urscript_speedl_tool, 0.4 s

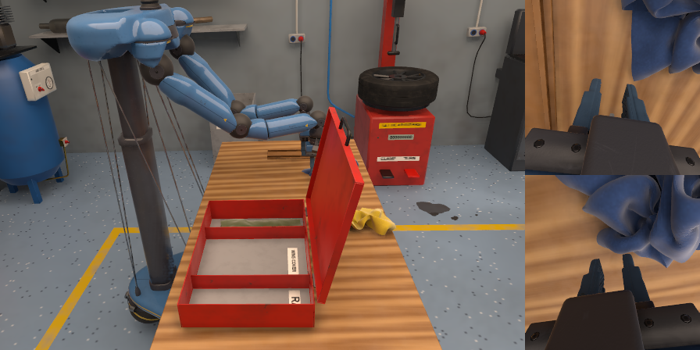R 199 767 1535, 0 100 0, 100 0 -2, 26. L 162 752 1696, 0 100 0, -3 0 -100, 30. Base. Camera 834, -2 45 89, 100 4 0

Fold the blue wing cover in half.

speedl(in_tool([0.014, -0.010, 0.041, 0.00, 0.00, 0.00]), a=5) # right
rq_move(168) # right
speedl(in_tool([0.000, 0.000, 0.000, 0.00, 0.00, 0.00]), a=5) # left
rq_move(175) # left
set_base([0.000, 0.000, 0.000])
